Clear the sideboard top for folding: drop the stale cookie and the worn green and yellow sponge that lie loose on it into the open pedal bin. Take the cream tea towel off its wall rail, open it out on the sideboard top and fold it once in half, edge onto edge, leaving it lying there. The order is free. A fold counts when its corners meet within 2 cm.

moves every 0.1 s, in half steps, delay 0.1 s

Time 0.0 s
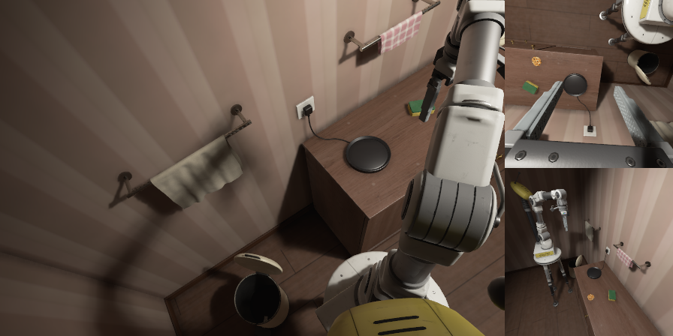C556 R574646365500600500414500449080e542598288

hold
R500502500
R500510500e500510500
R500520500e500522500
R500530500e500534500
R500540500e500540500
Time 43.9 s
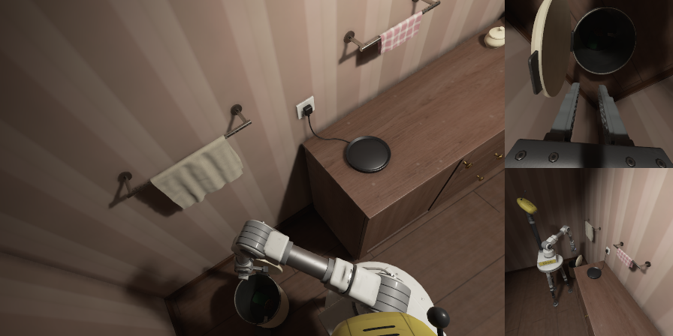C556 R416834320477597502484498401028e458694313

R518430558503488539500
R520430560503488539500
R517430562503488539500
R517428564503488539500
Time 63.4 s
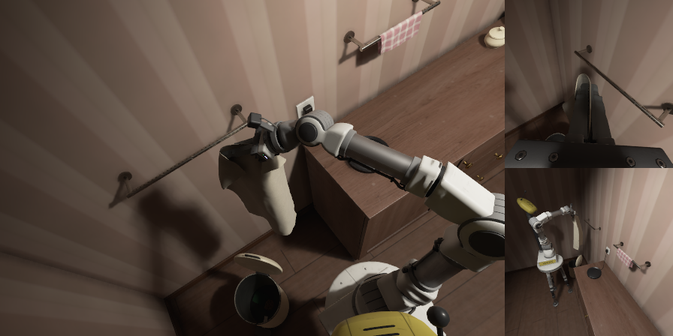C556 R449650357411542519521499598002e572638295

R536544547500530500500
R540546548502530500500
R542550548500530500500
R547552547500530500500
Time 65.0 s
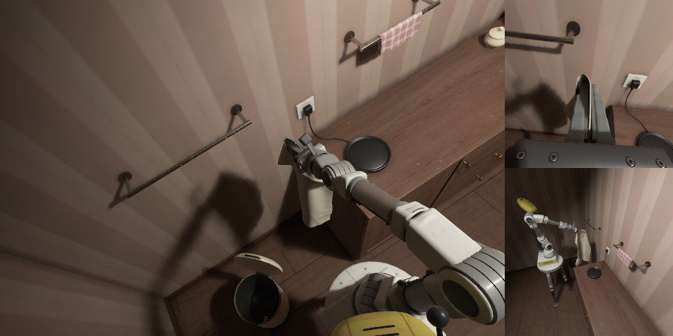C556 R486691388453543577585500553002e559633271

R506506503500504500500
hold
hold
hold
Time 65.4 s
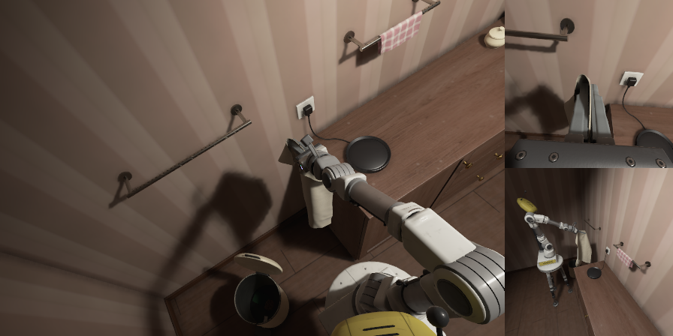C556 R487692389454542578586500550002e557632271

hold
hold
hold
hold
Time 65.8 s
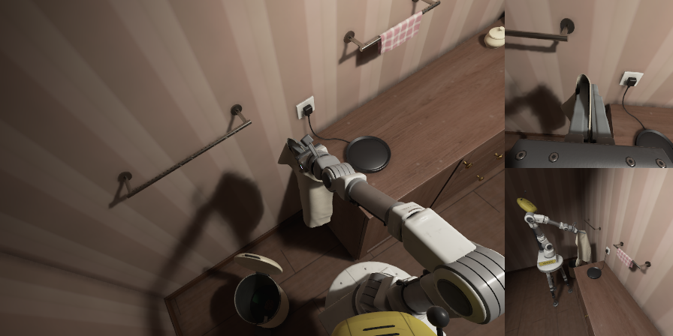C556 R487692389454542578586500550002e557632271

hold
hold
hold
hold
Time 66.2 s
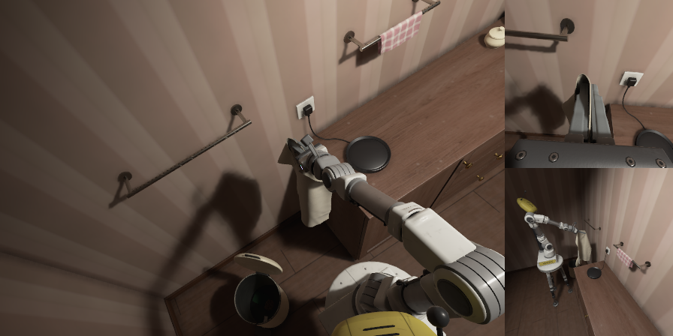C556 R487692389454542578586500550002e557632271

hold
hold
hold
hold
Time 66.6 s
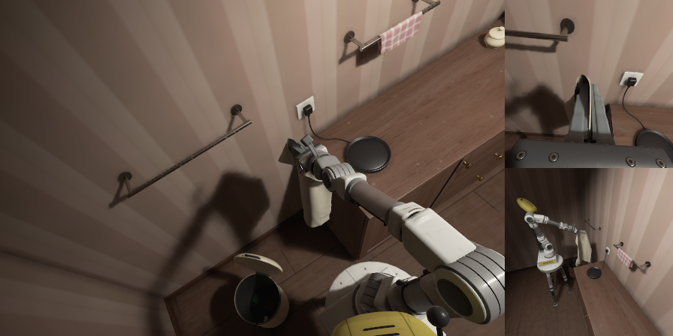C556 R487692389454542578586500550002e557632271

hold
hold
hold
hold
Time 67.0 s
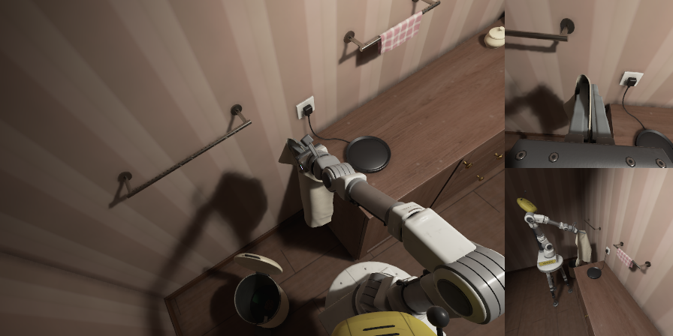C556 R487692389454542578586500550002e557632271

hold
hold
hold
hold
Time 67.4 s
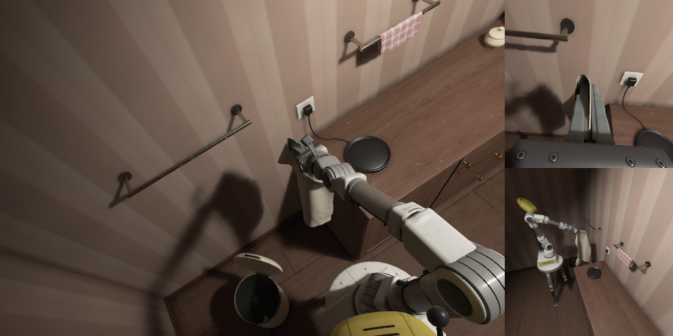C556 R487692389454542578586500550002e557632271

hold
hold
hold
hold
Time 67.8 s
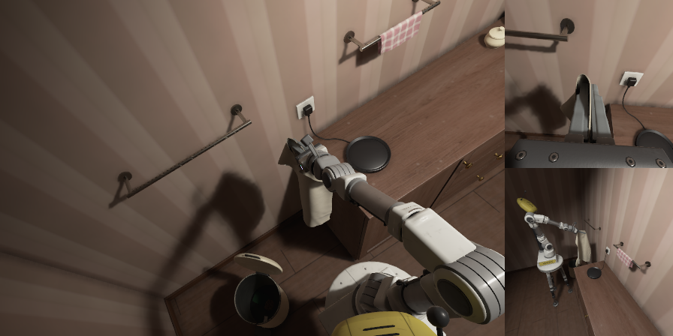C556 R487692389454542578586500550002e557632271

hold
hold
hold
hold
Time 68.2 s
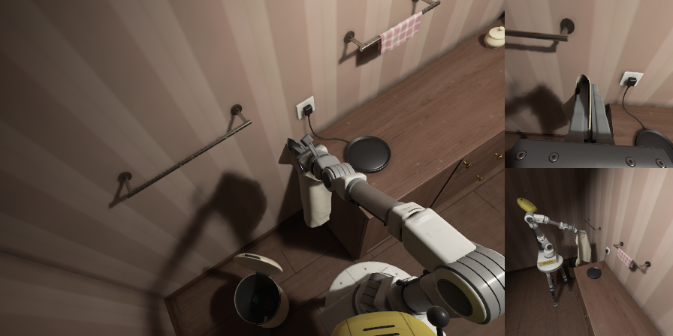C556 R487692389454542578586500550002e557632271

hold
hold
hold
hold
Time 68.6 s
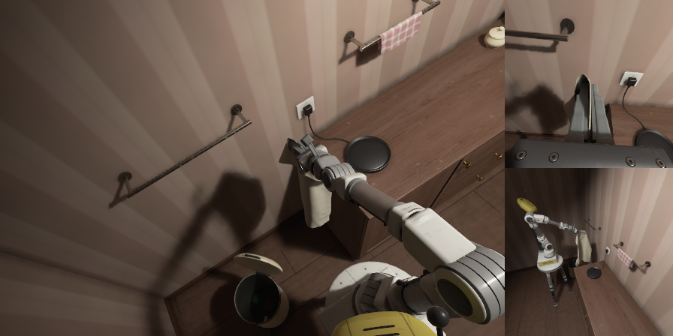C556 R487692389454542578586500550002e557632271

hold
hold
hold
hold
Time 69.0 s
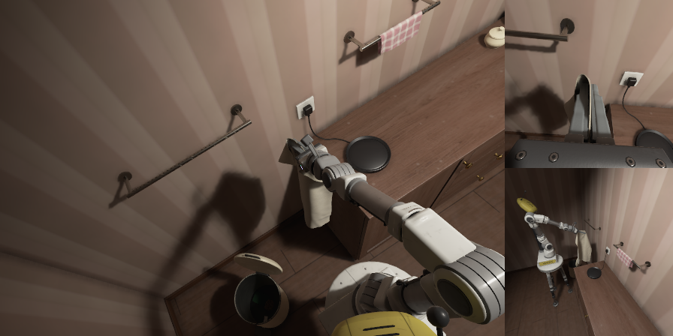C556 R487692389454542578586500550002e557632271

hold
hold
hold
hold
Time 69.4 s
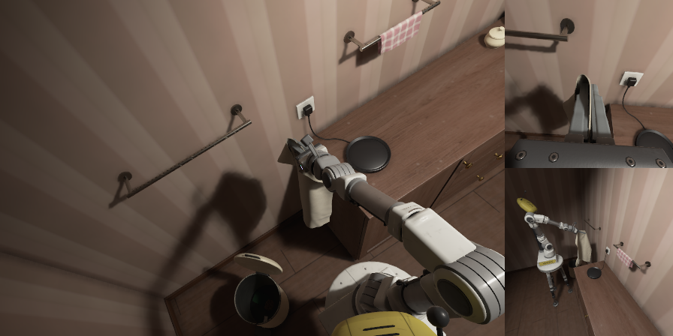C556 R487692389454542578586500550002e557632271

hold
hold
hold
hold
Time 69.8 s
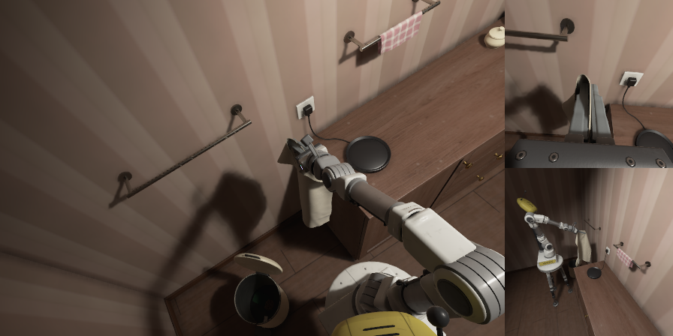C556 R487692389454542578586500550002e557632271

hold
hold
hold
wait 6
R503514505e511502516
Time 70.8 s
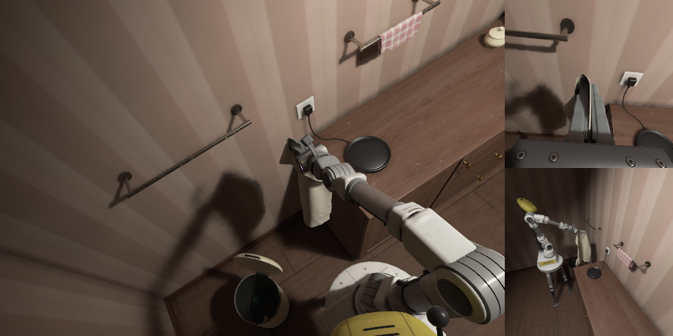C556 R487692389454542578586500550002e557632271

R507532507502502500500e519502532
R512552512504504503500e526504549
R513560517506506503500e526508561
R515568519506506503500e522510571
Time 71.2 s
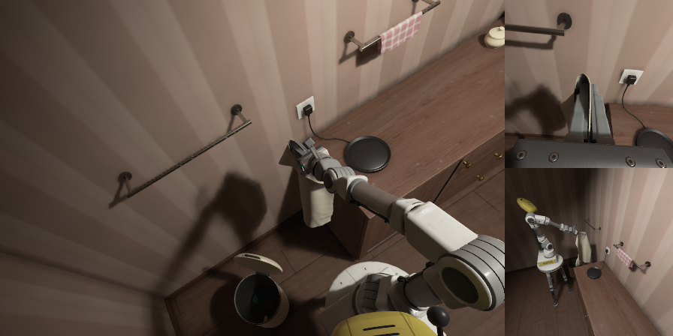C556 R489698390455541579587500549002e560633277

R515570517506506503500e517512574
R516572515506506503500e516514580
R515570517
R515570517504504501500
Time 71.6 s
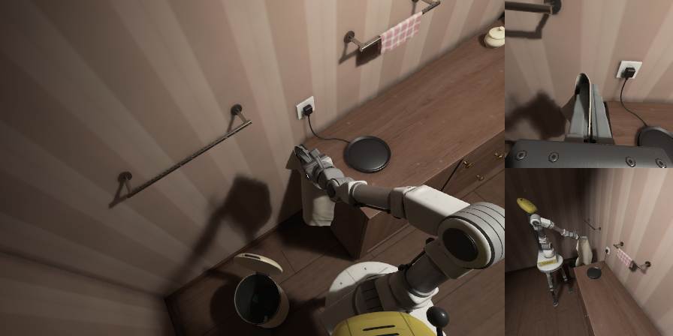C556 R492714394457536583589500546002e566636297

R517570517504506503500
R517570517506506503500
R517572517504506501500
R515572517504506501500
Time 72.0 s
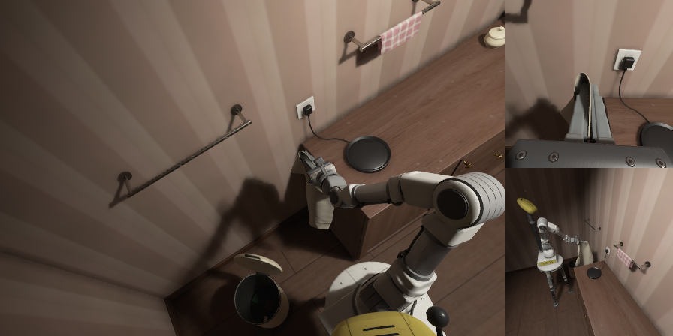C556 R495728398459533585590500543002e571645316

R515570517504506503500
R515570517506506503500
R515566517506506503500
R512552512
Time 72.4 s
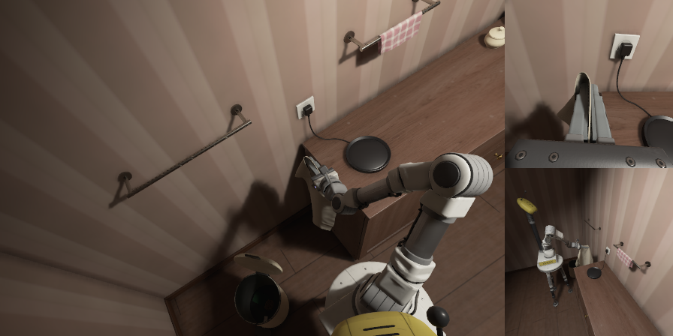C556 R498742401462529588592500540002e577661333

R508536510502502500500
R503518505
R500508500500502500500
hold
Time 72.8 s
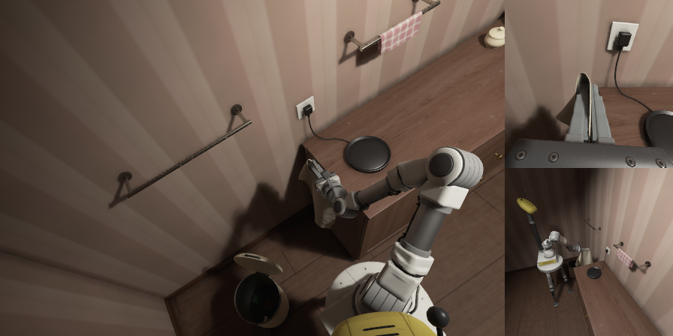C556 R500749403463528589592500538002e578667338

hold
hold
R500498500
hold
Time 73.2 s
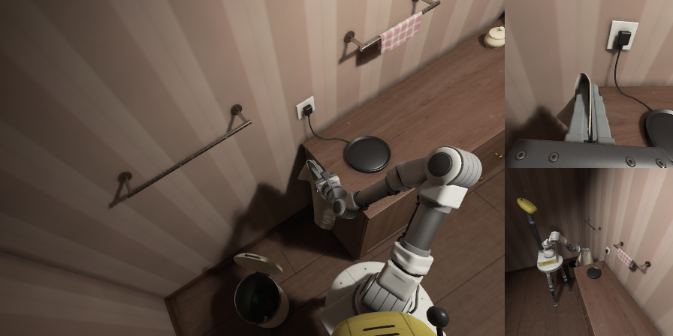C556 R500749403464528589593500538002e578667338

hold
hold
hold
hold
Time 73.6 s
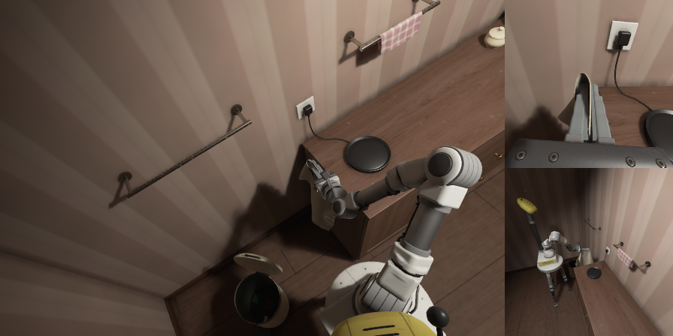C556 R500749403464528589593500538002e578666338

hold
hold
hold
hold
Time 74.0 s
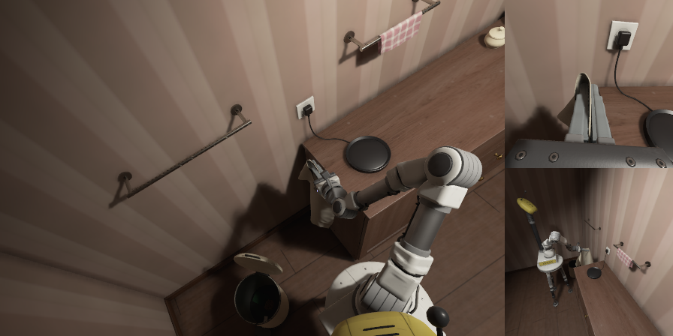C556 R500749403464528589593500538002e578666338

hold
hold
hold
hold
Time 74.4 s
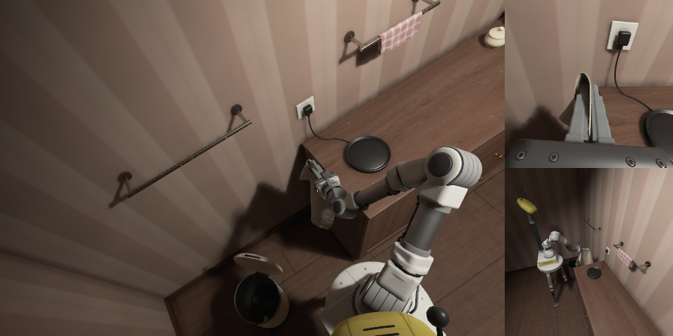C556 R500749403464528589593500538002e578666338

hold
hold
hold
hold
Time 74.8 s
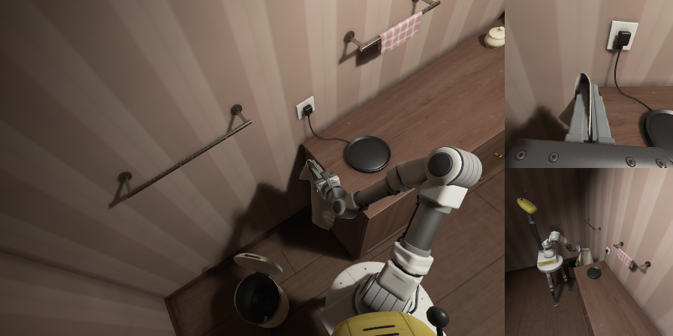C556 R500749403464528589593500538002e578666338

hold
hold
hold
hold
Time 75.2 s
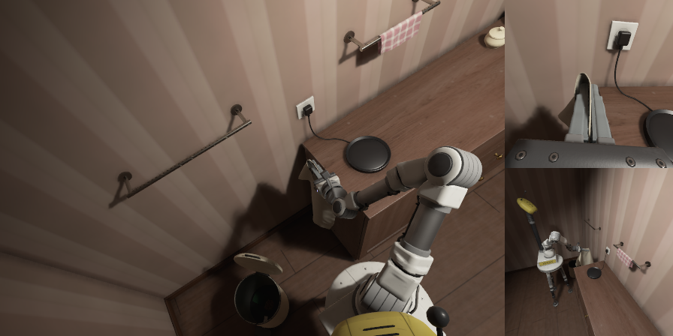C556 R500749403464528589593500538002e578666338

hold
hold
hold
hold
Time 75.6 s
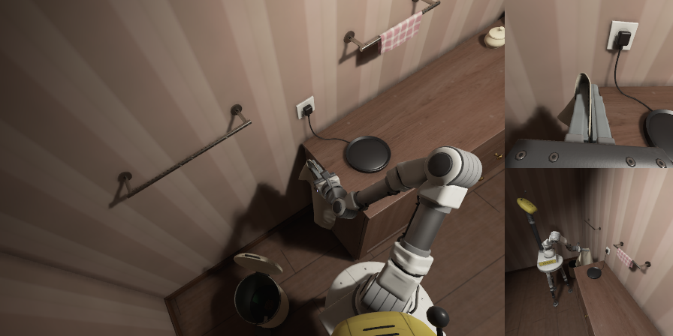C556 R500749403464528589593500538002e578666338

hold
hold
hold
hold
